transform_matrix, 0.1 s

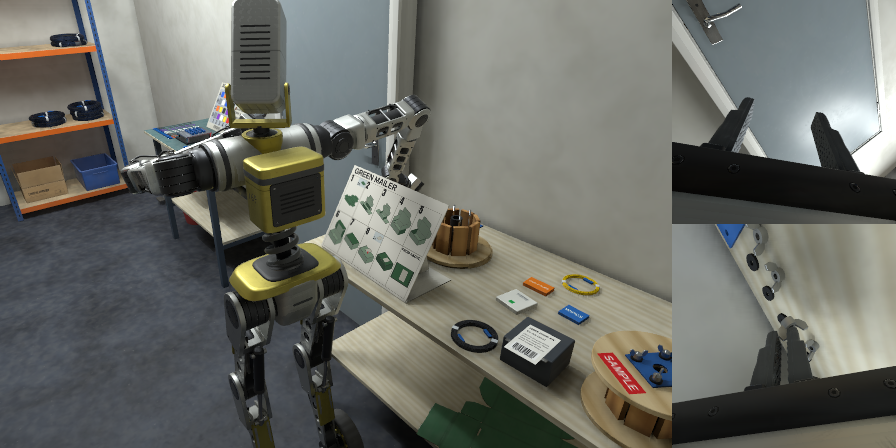R 171 -700 859, -6 -73 -68, 19 66 -73, 9. L 405 -205 1205, 50 -87 0, 71 41 57, 62. Base. Camera -1032 486 1620, 74 -49 -46, -56 -83 -2
right matrix: -0.979 0.194 -0.064 0.171 0.178 0.660 -0.730 -0.700 -0.099 -0.726 -0.681 0.859; gripper: 0.009
left matrix: 0.499 0.711 0.496 0.405 0.283 0.408 -0.868 -0.205 -0.819 0.574 0.002 1.205; gripper: 0.062
base: 0.000 0.000 0.000

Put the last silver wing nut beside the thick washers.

right matrix: -0.940 0.335 -0.070 0.170 0.278 0.627 -0.728 -0.702 -0.200 -0.703 -0.682 0.858; gripper: 0.006
